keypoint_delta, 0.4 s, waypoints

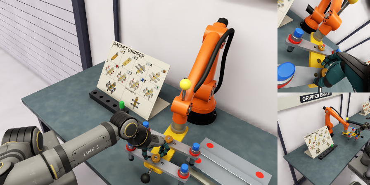R 59 618 477, -1 100 0, 94 0 33, 41, tips 13 12 104, 18 66 106, 4 65 105. Base. Camera 782, 1 60 80, 100 -1 0

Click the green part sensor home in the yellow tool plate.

R497425504497500499505500502t499499500i500501499m500502500 B500500500
